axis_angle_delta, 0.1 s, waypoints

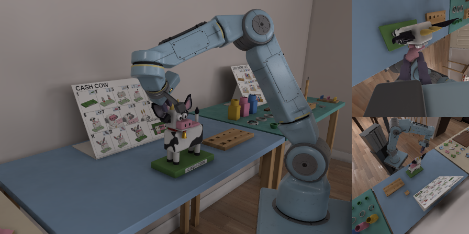R 488 58 244, -1 -69 -72, -34 -68 65, 13. Base. Camera 191 893 461, 29 -92 -27, -95 -31 2

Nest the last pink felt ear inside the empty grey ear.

position: 1.6 -0.5 -1.6; rotation: -0.83 0.52 -0.19 0.7; gripper: 0.9
base: 0.0 0.0 0.0
